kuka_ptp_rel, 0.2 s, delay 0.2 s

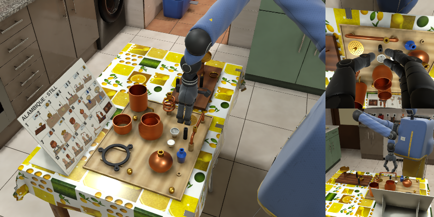R joints 114 16 -110 123 -67 13 81, 571 44 136, -1 0 -100, -41 91 0, 23, tips 0 -23 176, 15 22 178, -15 22 178. Torso joints 581. Base. Camera -27 792 1046, 52 -53 -67, -71 -71 0

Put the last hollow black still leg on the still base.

PTP_REL {A1 -0.04, A2 0.01, A3 -0.04, A4 -0.05, A5 0.02, A6 -0.04, A7 -0.06}
GRIP(22.7)
